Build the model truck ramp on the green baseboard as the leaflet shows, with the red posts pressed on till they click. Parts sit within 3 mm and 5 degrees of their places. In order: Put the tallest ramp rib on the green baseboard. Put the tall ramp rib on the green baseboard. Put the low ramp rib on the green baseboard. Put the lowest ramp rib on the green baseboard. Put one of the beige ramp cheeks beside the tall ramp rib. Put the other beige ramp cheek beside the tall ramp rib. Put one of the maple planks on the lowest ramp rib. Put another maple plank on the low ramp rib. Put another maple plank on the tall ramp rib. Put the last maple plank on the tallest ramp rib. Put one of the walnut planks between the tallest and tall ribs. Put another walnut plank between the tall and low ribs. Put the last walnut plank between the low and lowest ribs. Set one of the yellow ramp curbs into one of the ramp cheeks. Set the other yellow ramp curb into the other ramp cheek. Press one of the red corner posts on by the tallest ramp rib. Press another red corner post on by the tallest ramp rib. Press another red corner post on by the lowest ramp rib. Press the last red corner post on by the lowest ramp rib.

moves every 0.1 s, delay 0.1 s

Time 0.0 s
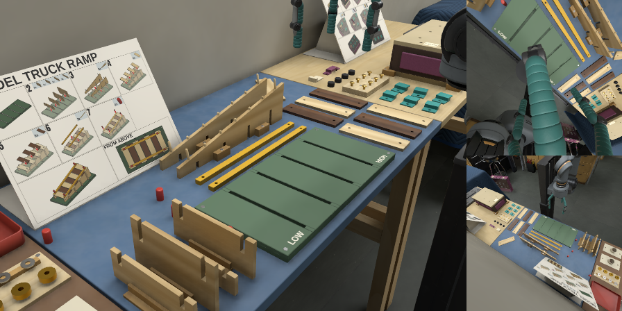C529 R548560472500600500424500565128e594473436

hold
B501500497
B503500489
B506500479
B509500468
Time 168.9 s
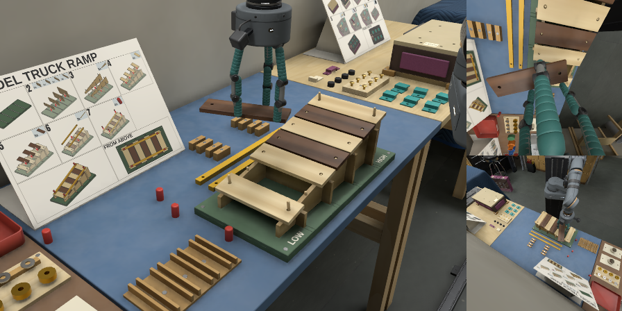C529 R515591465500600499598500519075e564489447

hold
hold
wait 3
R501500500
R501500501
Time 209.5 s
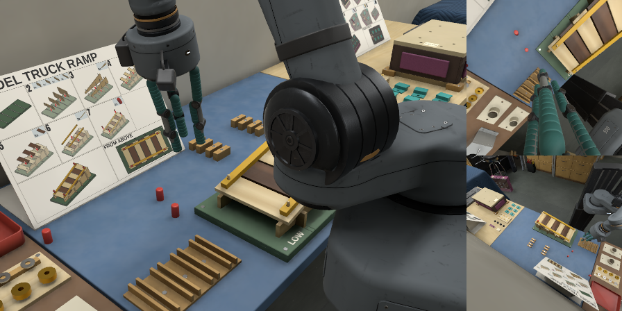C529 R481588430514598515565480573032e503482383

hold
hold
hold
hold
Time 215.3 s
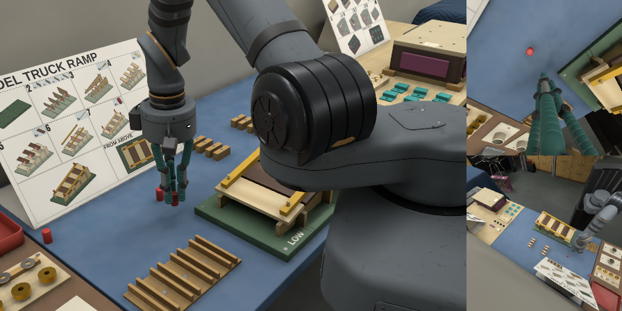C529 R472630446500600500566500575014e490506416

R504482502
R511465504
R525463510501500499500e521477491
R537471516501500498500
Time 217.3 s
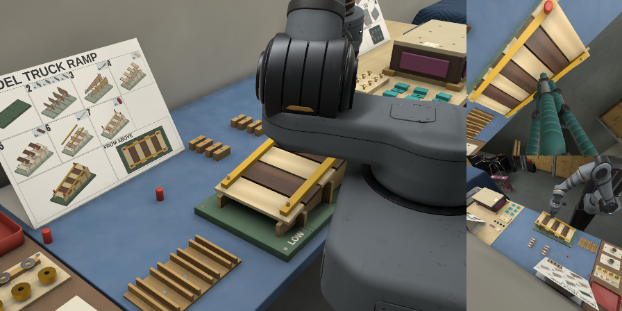C529 R559595483511599511565485574014e535488427

R546489522502500498500
R541491519502500498500
R530498514
R518505509502500499500
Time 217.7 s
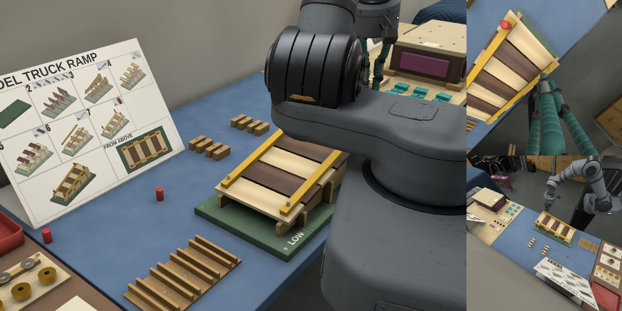C529 R578591492513598513565482574014e545489433

R507505504
R502502501
hold
hold
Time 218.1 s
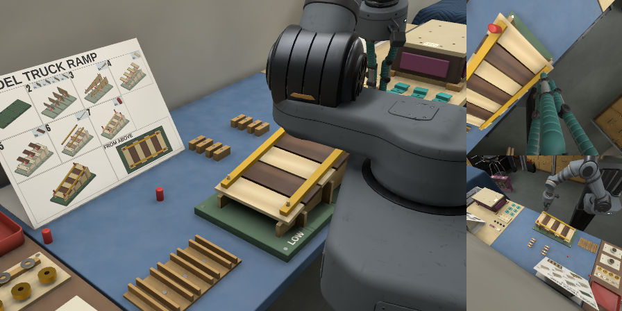C529 R581593493513598515565480573014e548491436

hold
hold
hold
R501506501
R503512503
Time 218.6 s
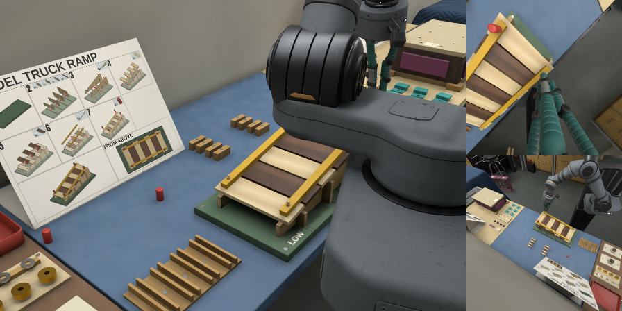C529 R582593493513598515565480573014e549491436

R503513503e503509505
R502510502e502507503
R501507501e501505502
R501507501
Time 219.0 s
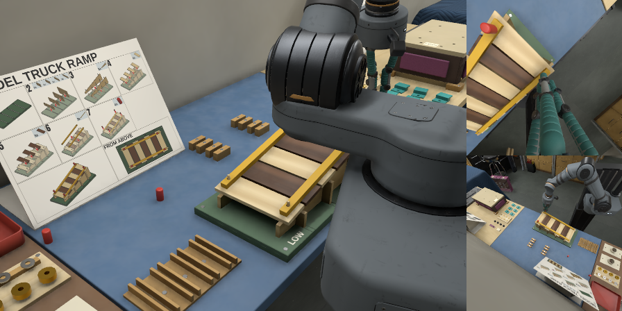C529 R583598494513598515565480574014e550494438

R501508501
R501507501
R500504501
R500502500
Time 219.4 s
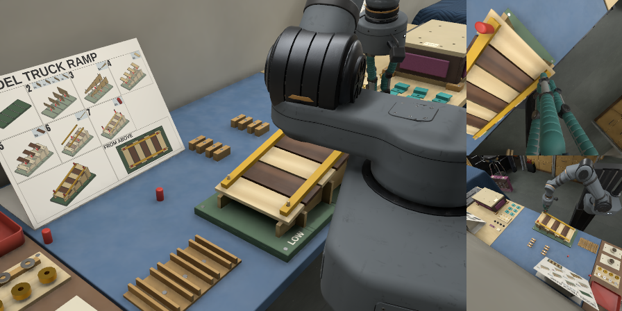C529 R583601495513598515565480573014e550495439

hold
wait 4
R500500499
R499499499
R499498499
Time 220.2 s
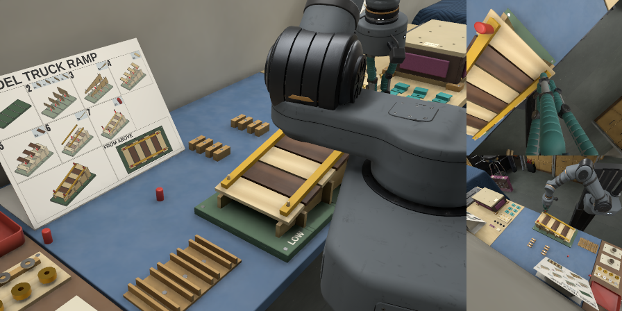C529 R583601495513598515565480573014e550495439

R499497499
R499497499
hold
hold
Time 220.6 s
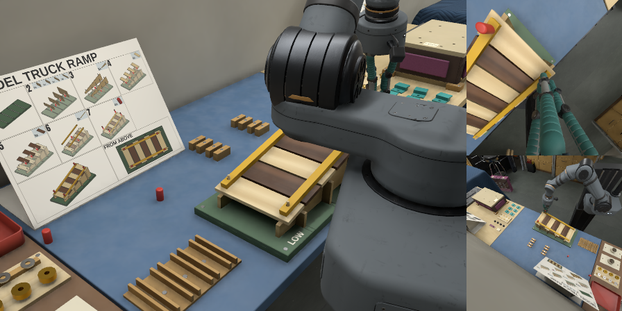C529 R583601495513598515565480573014e550495439

hold
hold
hold
R500500499
hold
R500501499
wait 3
R499499499500500500520
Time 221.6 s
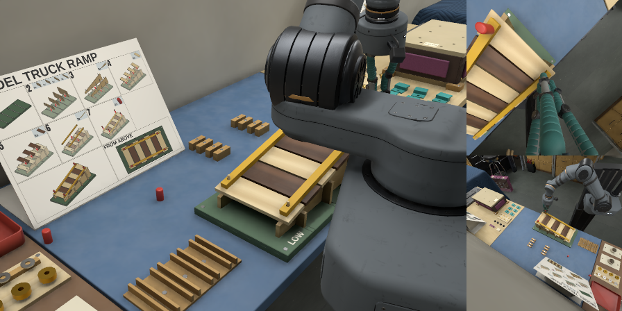C529 R583601495513598515565480573014e550495439

hold
hold
R500500500
hold
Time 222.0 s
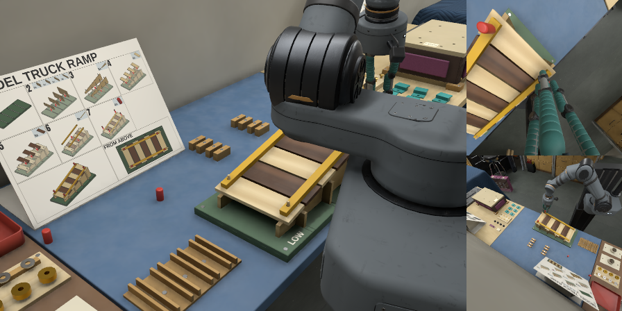C529 R583601494513598515565480573031e550495439

hold
R498492498
R493477495
R481477491499500500500
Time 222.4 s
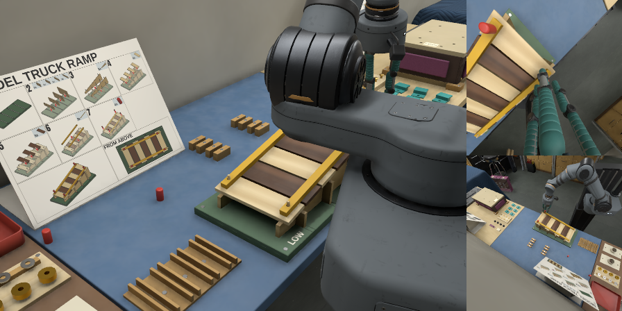C529 R582596494513598515565480573034e549493436

R465494488498500501500
R455509487498500501500
R451514486498500502500
R451513485498500502500
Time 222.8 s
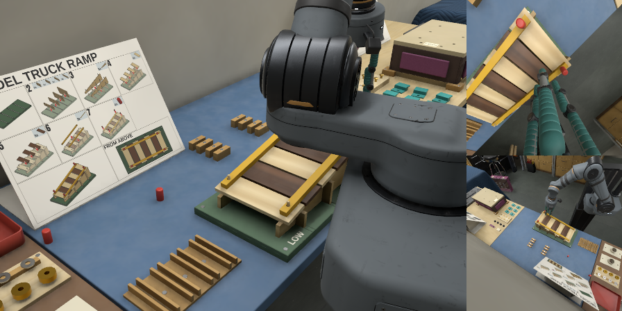C529 R566596489512598513565482574034e542490433

R452513486498500502500
R452513486498500502500
R452513486498500502500
R452513486498500502500
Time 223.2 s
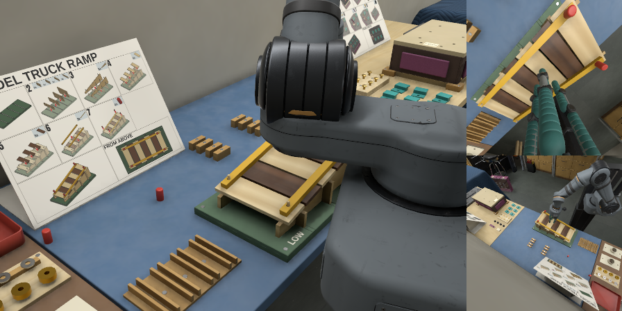C529 R542603482509599510566486574034e529491429

R452513486498500502500
R452513486498500502500
R452513486498500502500
R452512486498500502500
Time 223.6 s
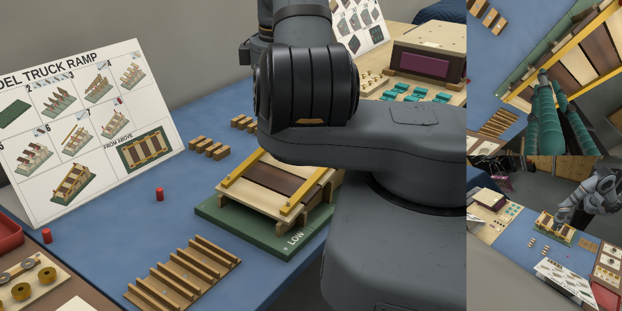C529 R524608477507599507566490574034e521493428

R453512486498500502500
R452513487498500502500
R452513487498499502500e475513494
R452512486499499502500
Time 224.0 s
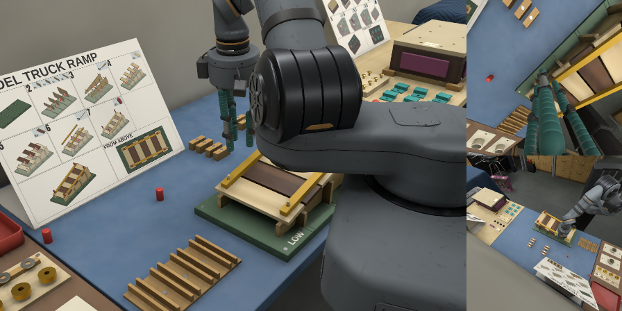C529 R502614472505600504566493574034e510497427

R452512486499500503500
R452513486499500503500
R452513487498500502500
R454512487498500502500
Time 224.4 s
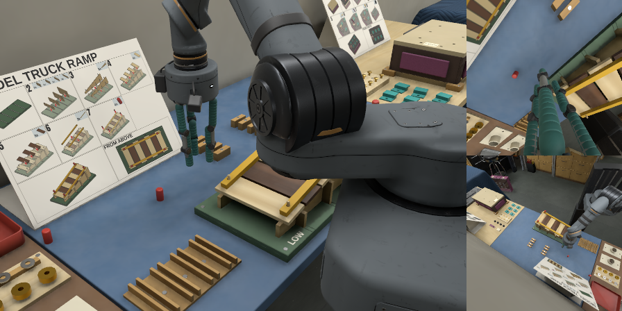C529 R478620465503600501566497575034e495505424

R456512488499500503500
R465513490
R479514494
R491511498499500501500
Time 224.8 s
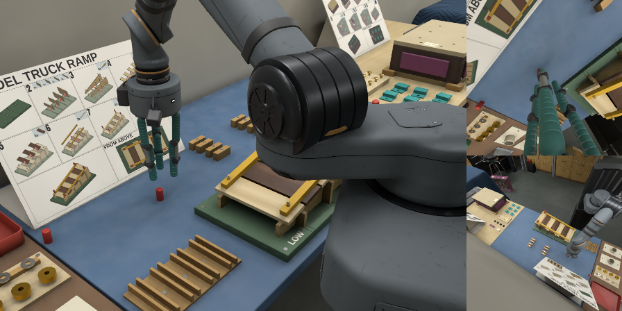C529 R463626461501600500566499575034e486511424

R497505500
R500501501500500501500
hold
hold
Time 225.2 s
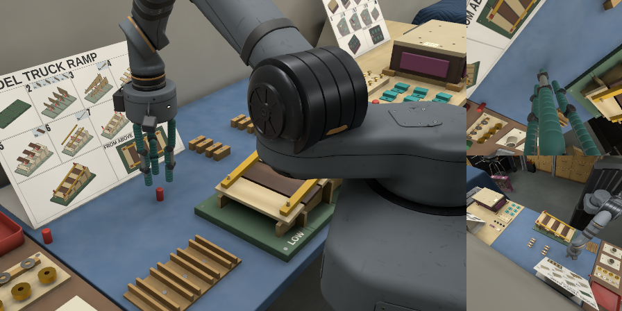C529 R463627461500600500567500575034e486512424

hold
hold
hold
R501506499
R501511498
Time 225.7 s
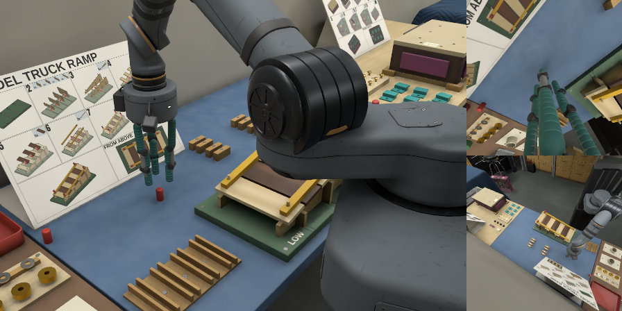C529 R463627461500600500567500575034e486512424

R501513499
R500511500
R500511500
R500511500
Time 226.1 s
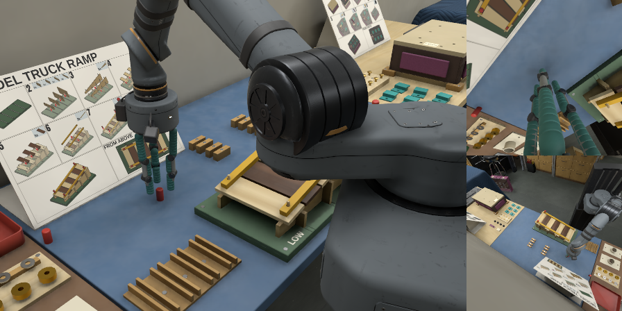C529 R463633460500600500567500575034e485516426

R500511500
R499509501
R500505500
hold
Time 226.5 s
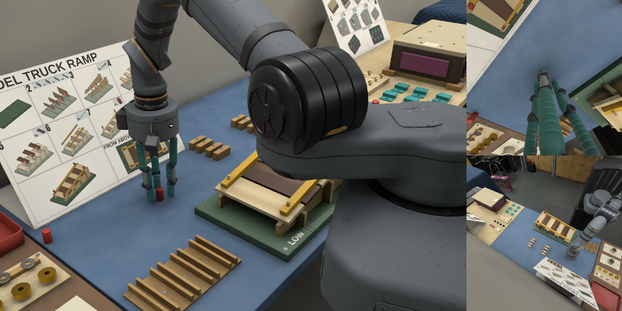C529 R463637460500600500567500575034e485519427

R500500500
hold
R500500500501499500466
hold
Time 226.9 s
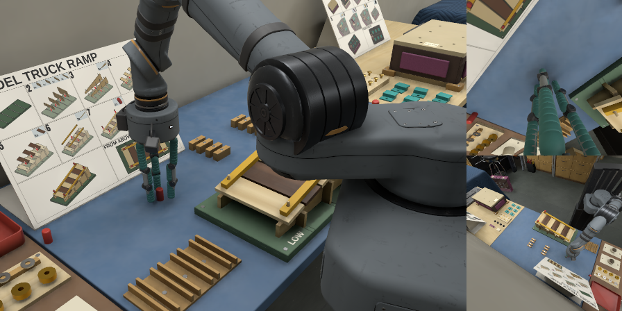C529 R463637460500600500566500575034e484518426

R500500500500500500500
hold
hold
hold
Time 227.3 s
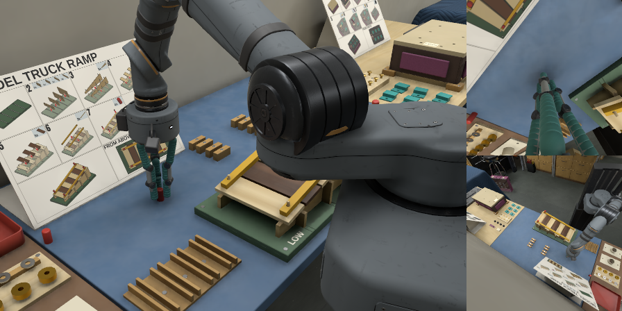C529 R463637460500600500566500575015e484518427

hold
hold
R500498500
R500490500
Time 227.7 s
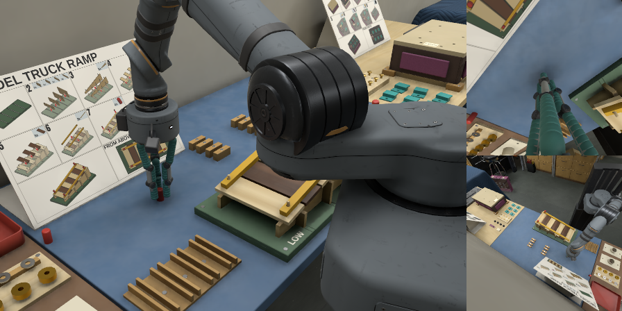C529 R463637460500600500566500575014e484518427

R500482500
R501482499
R500487499
R500494500
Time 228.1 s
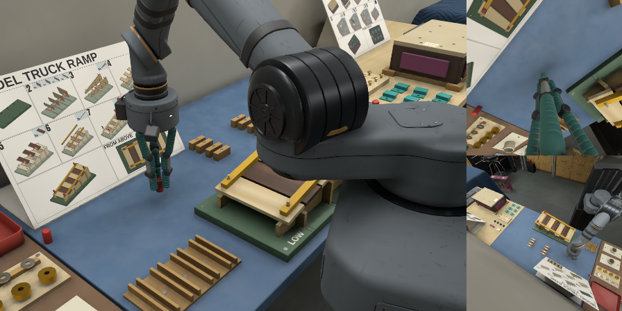C529 R463631460500600501566500575014e486514425

hold
hold
hold
R514491496502500499500
R528482492504500497500
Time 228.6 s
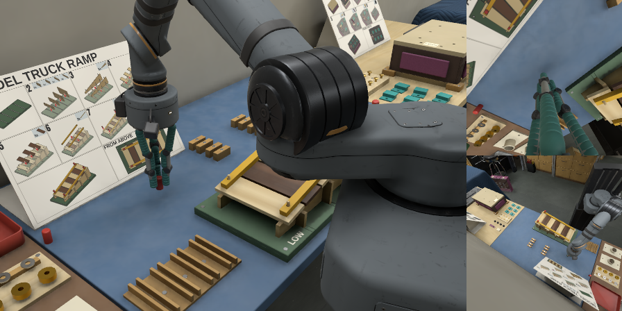C529 R464629460500600500566499575014e487511423

R538477489504501496500
R541476488504501495500
R542475488504500494500
R541475488504500494500
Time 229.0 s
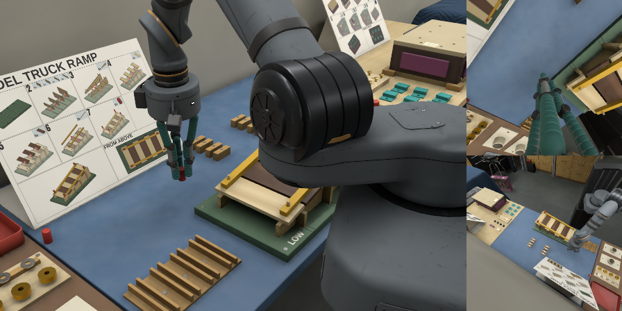C529 R478621456504600507566492574014e494502416

R539477489504501494500e519481474
R534481490504501494500
R525492494
R515502498501500497500
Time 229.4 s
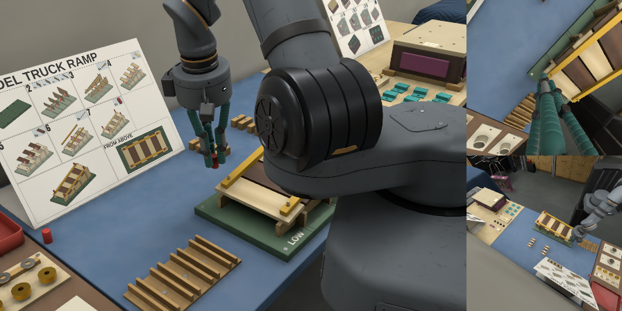C529 R495610451511598514566482573014e503492404

R506504500
hold
hold
R500500500
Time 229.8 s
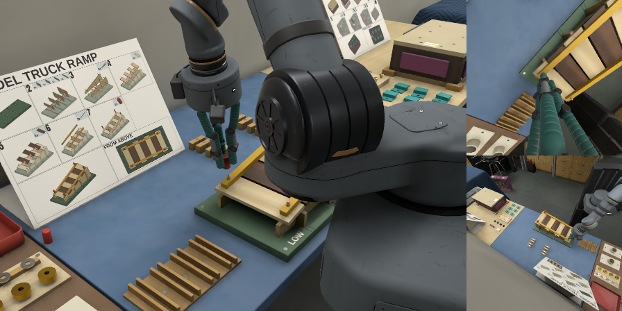C529 R498611451513598514565481573014e504492404

hold
hold
hold
hold
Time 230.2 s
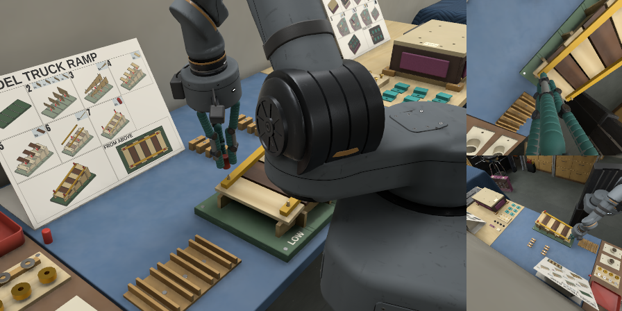C529 R498611451513598514565481573014e503492405

R502507501
R503513502
R502512502
R501509501
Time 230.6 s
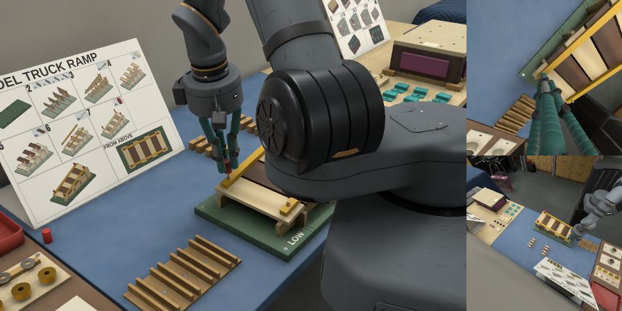C529 R499615451513598514566481573014e503495407

R501507501
R501507501
R501507501
R501507501
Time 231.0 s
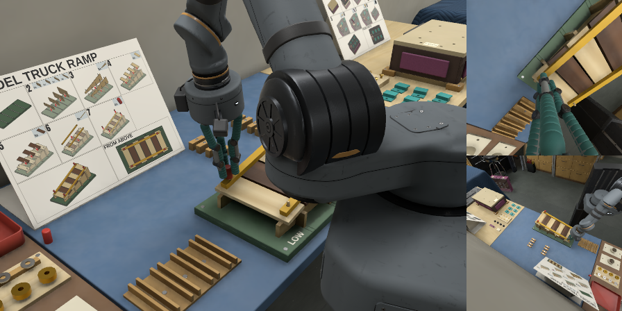C529 R499618452513598514565481573014e503497409

hold
hold
hold
hold
hold
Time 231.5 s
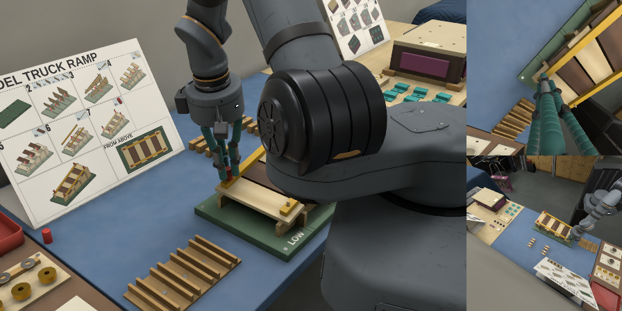C529 R499619452513598515565480573014e503497409

R500501500
R500499499
R500497499
hold
R500497499
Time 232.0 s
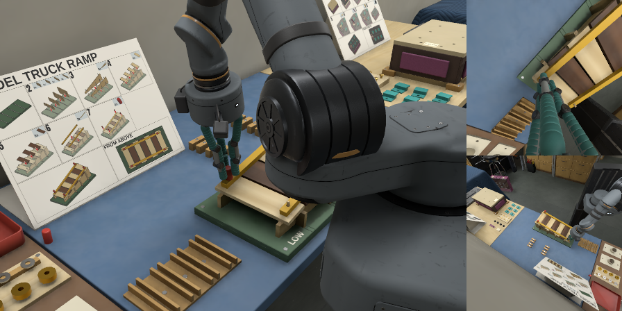C529 R499618452513598515565480573014e503497408

hold
hold
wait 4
R500501499
R500502499
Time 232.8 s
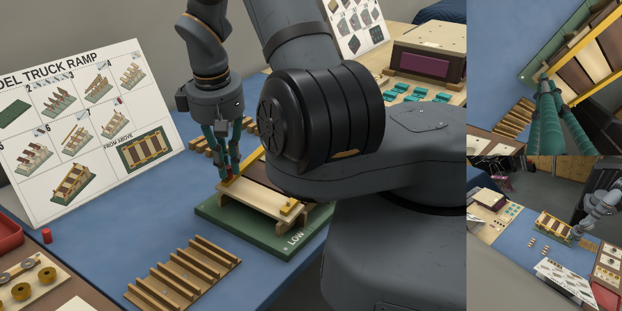C529 R499618452513598514565481573014e503497409

R500502499
hold
R500500500
hold
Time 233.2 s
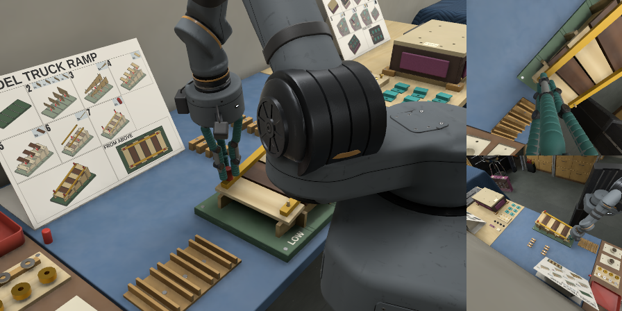C529 R499619452513598515565480573014e503497409

R500500500500501500520
hold
hold
hold
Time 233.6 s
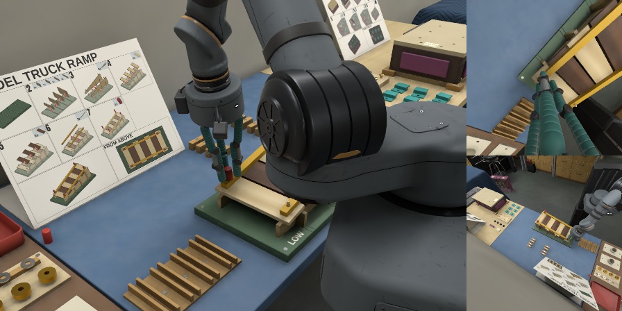C529 R499619451513598515566480572030e503497409

hold
hold
R499497499
R496485497
R490474494
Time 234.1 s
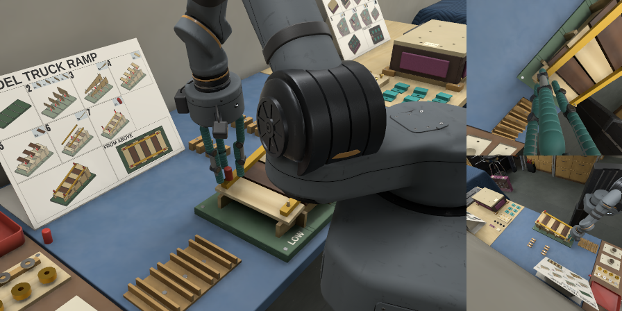C529 R499617451513598514566480572034e503495407

R475482490498500501500
R460498488497500501500
R453507488497500501500
R452509487498500502500
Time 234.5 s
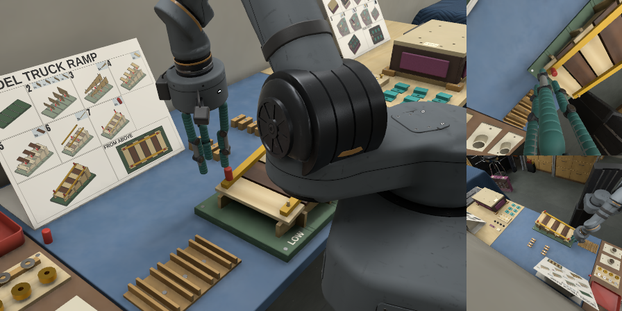C529 R486612447512598512566483573034e496495404

R453508486498500503500
R453508486497500504500
R452508488497499504500
R452508488498499503500
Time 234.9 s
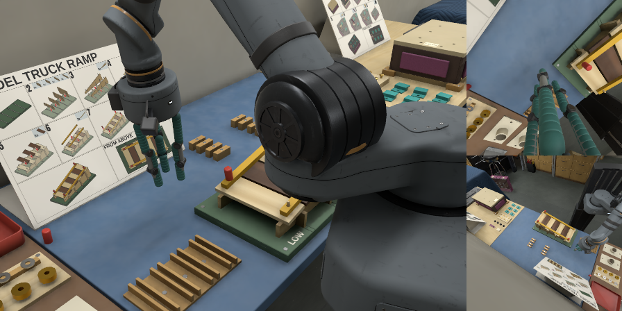C529 R465616441509599509567488573034e485501403

R453508487498500503500
R452508487498500503500
R453508488497500503500
R453508488497500504500
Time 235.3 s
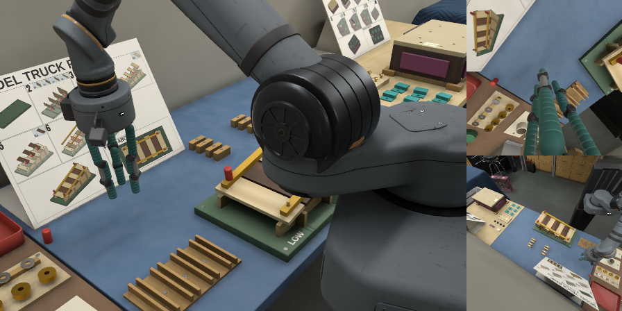C529 R447619437507600506567491574034e476506402

R452508488498500504500
R453508487498500504500
R455508488498500503500
R460508490498500503500
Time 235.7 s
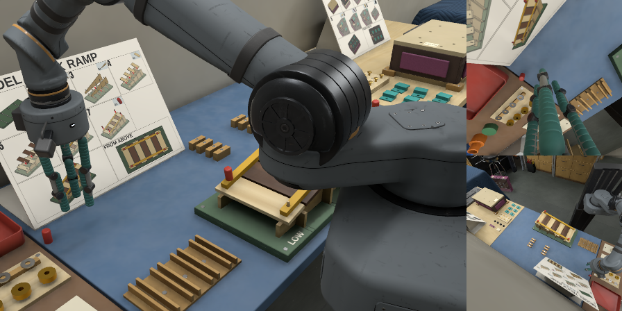C529 R426622431503600502567496574034e466516402

R473510494
R487511498499500502500
R495508500
hold
